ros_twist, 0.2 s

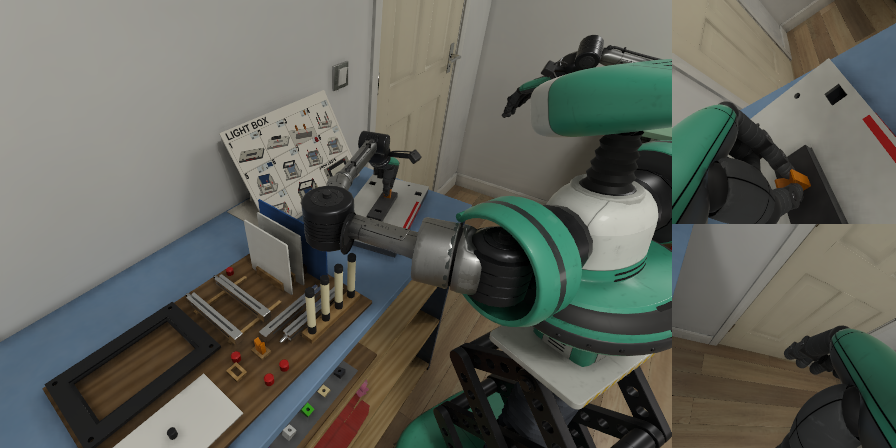R 446 -305 1132, 0 0 -100, 100 0 0, 96, tips 15 -12 123, 21 106 124, 4 106 125, -13 107 122, -28 104 102. L 569 44 942, 0 0 -100, -59 81 0, 0, tips 15 -37 124, 16 -57 125, 6 -45 63, -10 -43 56, -22 -42 51. Base. Camera -211 638 1554, 70 -38 -60, -48 -88 -1

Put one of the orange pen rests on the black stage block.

right_twist: {linear: {x: 0.000, y: 0.000, z: 0.000}, angular: {x: 0.00, y: 0.00, z: 0.00}}
right_gripper: {position: 0.096}
right_thumb: {thumb_x: 0.000, thumb_y: 0.000, thumb_z: 0.000}
right_index: {index_x: 0.000, index_y: 0.000, index_z: 0.000}
right_middle: {middle_x: 0.000, middle_y: 0.000, middle_z: 0.000}
right_ring: {ring_x: 0.000, ring_y: 0.000, ring_z: 0.000}
right_little: {little_x: 0.000, little_y: 0.000, little_z: 0.000}
left_twist: {linear: {x: -0.004, y: 0.000, z: -0.011}, angular: {x: 0.00, y: 0.00, z: 0.00}}
left_gripper: {position: 0.000}
left_thumb: {thumb_x: 0.000, thumb_y: 0.000, thumb_z: 0.000}
left_index: {index_x: 0.000, index_y: 0.000, index_z: 0.000}
left_middle: {middle_x: 0.000, middle_y: 0.000, middle_z: 0.000}
left_ring: {ring_x: 0.000, ring_y: 0.000, ring_z: 0.000}
left_little: {little_x: 0.000, little_y: 0.000, little_z: 0.000}
cmd_vel: {linear: {x: 0.000, y: 0.000}, angular: {z: 0.00}}
